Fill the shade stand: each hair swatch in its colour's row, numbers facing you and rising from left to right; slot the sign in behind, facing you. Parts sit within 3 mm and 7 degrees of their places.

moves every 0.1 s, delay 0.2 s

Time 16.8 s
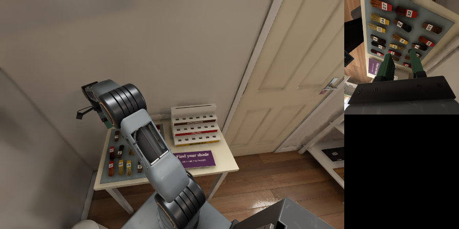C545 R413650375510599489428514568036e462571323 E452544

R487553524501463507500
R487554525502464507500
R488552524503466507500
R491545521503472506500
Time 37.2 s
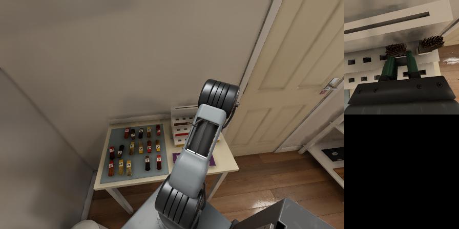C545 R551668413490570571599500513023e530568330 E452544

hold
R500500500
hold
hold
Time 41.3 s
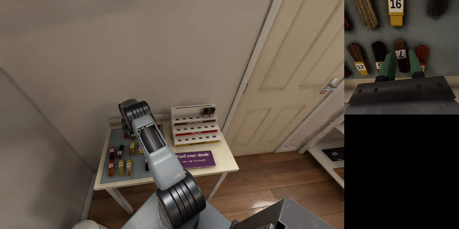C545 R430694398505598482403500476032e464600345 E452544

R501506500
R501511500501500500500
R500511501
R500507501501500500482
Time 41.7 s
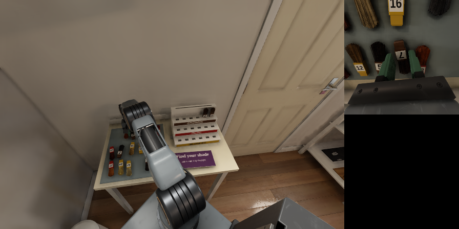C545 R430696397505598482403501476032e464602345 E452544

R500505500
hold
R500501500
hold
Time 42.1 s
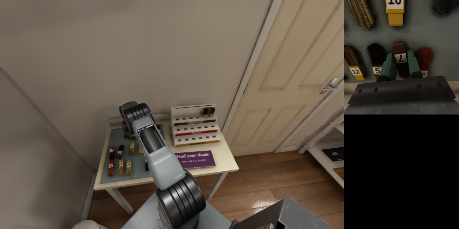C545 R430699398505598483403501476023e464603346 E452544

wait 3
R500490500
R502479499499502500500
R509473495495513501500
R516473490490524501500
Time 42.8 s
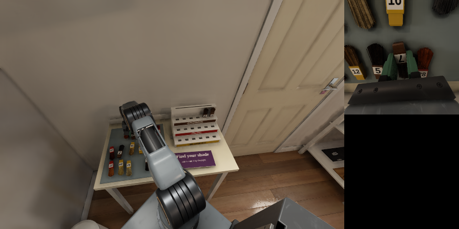C545 R430696397505598483403501476023e465600345 E452544

R519478485487531501500
R519485481485535501500
R518488480484536500500
R516489482484536500500
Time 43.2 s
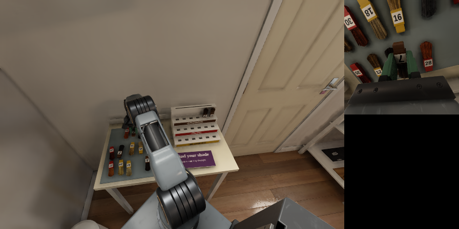C545 R437685392494595468401498515023e472591345 E452544

R513489484484536500500
R512489485483536499500
R511489487483535499500
R510489489482534499500
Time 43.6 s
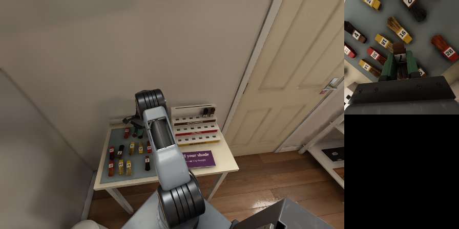C545 R444680384471585456424508565023e481584345 E452544

R509489492481534499500
R509489494481534499500
R509488497481534499500
R509488499480533500500
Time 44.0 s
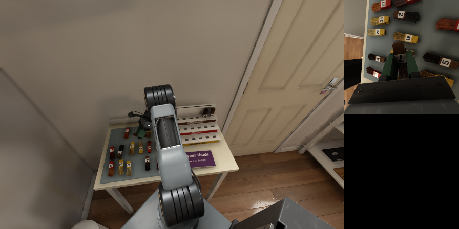C545 R448676380448573455468532589023e489579344 E452544

R510489501479532501500
R510488503479532501500
R511488505478532502500
R512489508478532503500
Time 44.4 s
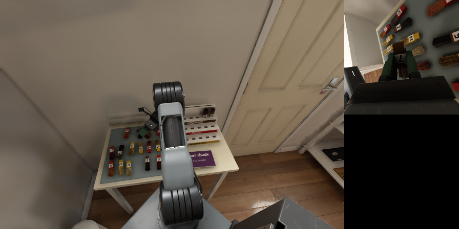C545 R452670380427560467513559579023e496575343 E452544

R514490510478531504500
R515490511477531505500
R517490513477531506500
R519491514477530507500
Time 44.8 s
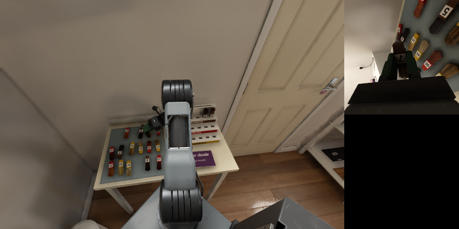C545 R458666384413548488540582541023e503572341 E452544

R521491515478530509500
R523492516478530510500
R526493517478529511500
R529494517478529512500
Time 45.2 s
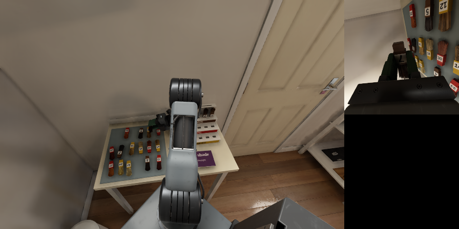C545 R467661390409537516536593489023e509570339 E452544

R532494517479530514500
R534494517480530516500
R537495517481529517500
R539497517482529518500
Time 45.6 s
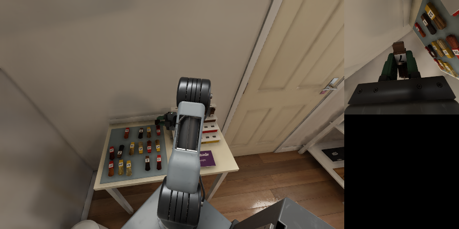C545 R480659398416530545503586449023e515569337 E452544

R542498515483529520500
R545498514484529521500
R548499514486529522500
R550500513488529523500
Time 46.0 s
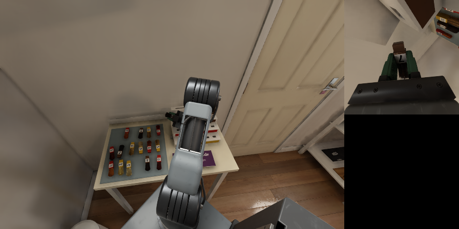C545 R499657405434524572453562437023e521569335 E452544

R553502511490528524500
R554503510492528524500
R549504509495525521500
R542506508497521518500
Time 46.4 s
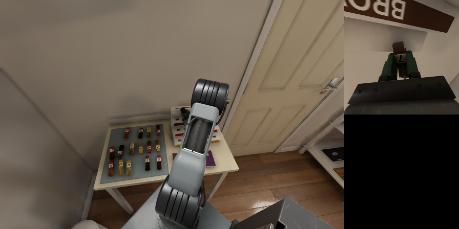C545 R522657411462519591413527458023e528571334 E452544

R530508508499515513500
R518509507500509508500
R508505504500504503500
R502502501
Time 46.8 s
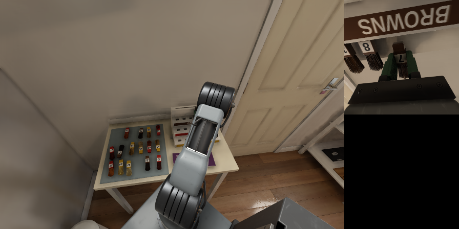C545 R538660414484516597401502484023e531575336 E452544

hold
R499500500500500500500
hold
hold
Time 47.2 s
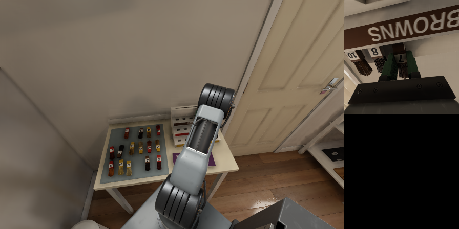C545 R539661415486516598401500486023e531575336 E452544

R500502501499500500500
R500504501
R499504501
R499503501
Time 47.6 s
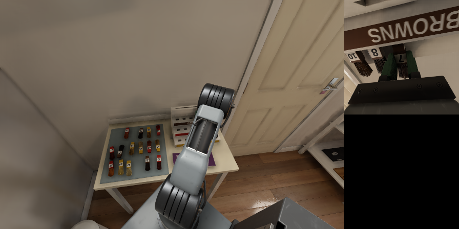C545 R539662415486517598401500486023e531576337 E452544

R500504500
R500505499
R500505500
R500505500
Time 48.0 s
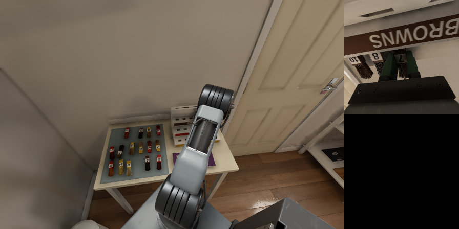C545 R539664415486517598401500486023e532577338 E452544

R500506500
R500506500
R500505500
R500504500500500500514
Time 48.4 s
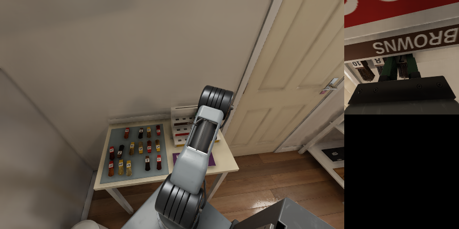C545 R539666415486517598401500486023e532579339 E452544

R500503500499500500509
R500502500
hold
hold
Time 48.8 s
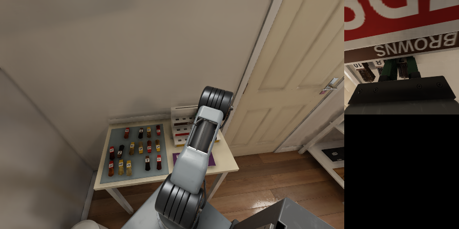C545 R539667415486517598401500486031e533580339 E452544

hold
hold
hold
R501498490
R500495480500499498500
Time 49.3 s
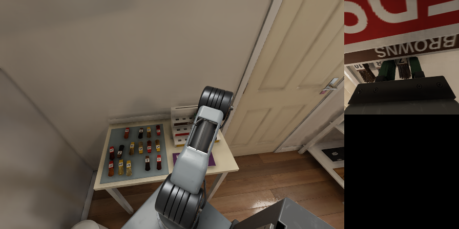C545 R539667415486518597401500486032e533580339 E452544

R488490476497495492500
R473487478493491484504
R460491484491486475500
R453499490491482470500
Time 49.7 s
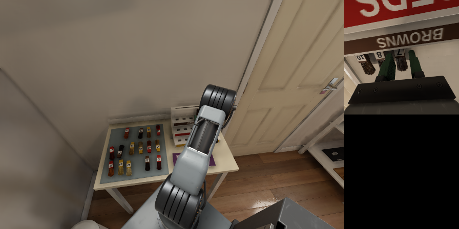C545 R536664407483522596402508481032e530571333 E452544

R452504493492479469500
R454507494492478470500
R457508494493477470500
R460509494495476470500
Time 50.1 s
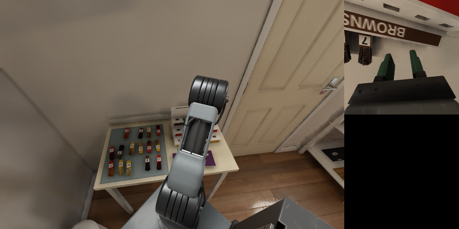C545 R516664402473544586424545453036e518563329 E452544

R462510495496476471500
R463510496496475472500
R464509497497474473500
R466509497498473473500
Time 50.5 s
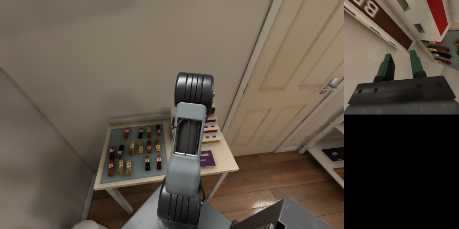C545 R498668400469563571472565430036e508560328 E452544

R467509498499473473500
R466509499499473474500
R465510500499472475500
R465510501500471475500
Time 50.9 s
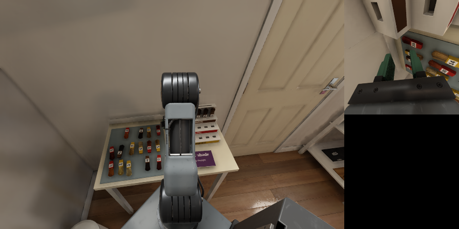C545 R483672399473577557530563429036e498560329 E452544

R464510503500471475500
R462511503500471475500
R458514505501470475500
R456518506501469475500
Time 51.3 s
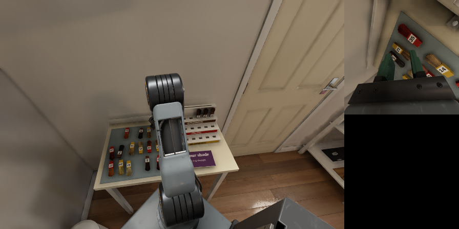C545 R466677400483587547579541454036e487564331 E452544

R458523507501472477500
R463525508502478482500
R476523507502486489500
R488519504501493495500
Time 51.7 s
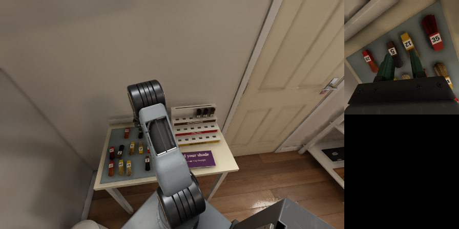C545 R448686402496590544600508495036e473575336 E452544

R496511502
R499503501500500500500
hold
hold
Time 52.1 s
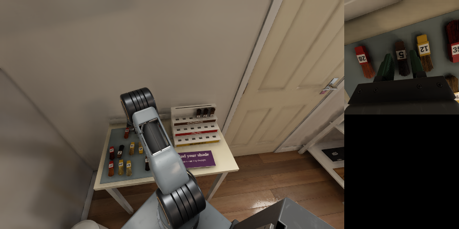C545 R443693404498589545600500504036e469581338 E452544

R500506500
R500511500
R500510501
R500507501500500500478
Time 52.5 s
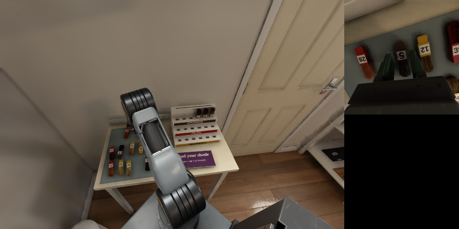C545 R443694404498589545600500504036e469582339 E452544

R500504500
R500502500
hold
hold
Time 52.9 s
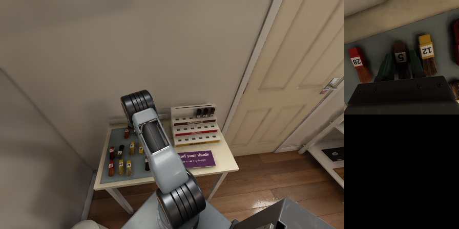C545 R443697404498589545600500504025e469584339 E452544

hold
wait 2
R500490500
R502479499500502501500
R512470496500510507500
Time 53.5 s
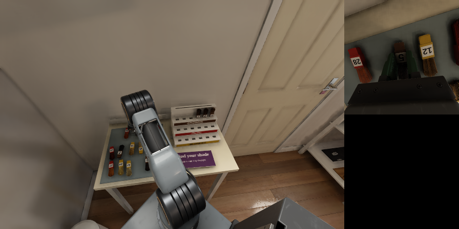C545 R443697404498590544600500504023e469583339 E452544

R523467494499518514500
R531468495499524519500
R535472498500529522500
R535476500500531523500
